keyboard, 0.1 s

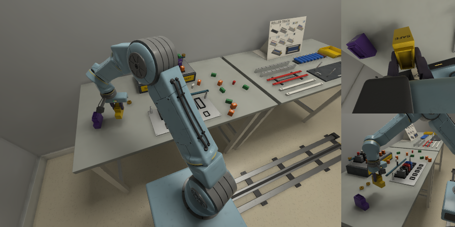R -286 509 469, -1 100 1, 100 1 6, 29. Base. Head -20 50. Camera 616, 0 77 64, 100 0 0

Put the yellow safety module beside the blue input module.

> d20 r5 w5 e7 x28
